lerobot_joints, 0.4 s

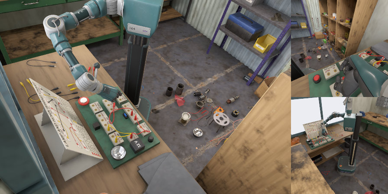R joints 79 39 -105 90 131 -60 -48, 419 -35 881, -50 1 -87, 3 100 0, 8, tips 17 31 107, 18 63 107, 6 44 74, -10 40 67, -21 39 60. Torso joints 722. Base. Camera 1211 182 1791, -67 -3 -74, -19 97 14
{"j1.pos": 78.9, "j2.pos": 39.2, "j3.pos": -104.6, "j4.pos": 89.6, "j5.pos": 131.3, "j6.pos": -60.1, "j7.pos": -48.0, "grip.pos": 8, "thumb_x.pos": 17.5, "thumb_y.pos": 30.6, "thumb_z.pos": 106.7, "index_x.pos": 17.9, "index_y.pos": 63.4, "index_z.pos": 107.4, "middle_x.pos": 6.3, "middle_y.pos": 43.9, "middle_z.pos": 73.8, "ring_x.pos": -9.9, "ring_y.pos": 40.2, "ring_z.pos": 66.6, "little_x.pos": -20.9, "little_y.pos": 39.2, "little_z.pos": 59.6, "t1.pos": 722.4, "forward.pos": 0.0, "left.pos": 0.0, "turn_left.pos": 0.0}

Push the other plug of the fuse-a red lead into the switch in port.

{"j1.pos": 75.2, "j2.pos": 29.3, "j3.pos": -105.0, "j4.pos": 75.8, "j5.pos": 133.8, "j6.pos": -68.6, "j7.pos": -58.5, "grip.pos": 9, "thumb_x.pos": 17.5, "thumb_y.pos": 30.1, "thumb_z.pos": 106.1, "index_x.pos": 17.8, "index_y.pos": 63.5, "index_z.pos": 107.4, "middle_x.pos": 6.2, "middle_y.pos": 43.6, "middle_z.pos": 73.7, "ring_x.pos": -9.9, "ring_y.pos": 40.5, "ring_z.pos": 65.8, "little_x.pos": -21.3, "little_y.pos": 39.3, "little_z.pos": 59.3, "t1.pos": 717.5, "forward.pos": 0.0, "left.pos": 0.0, "turn_left.pos": 0.0}
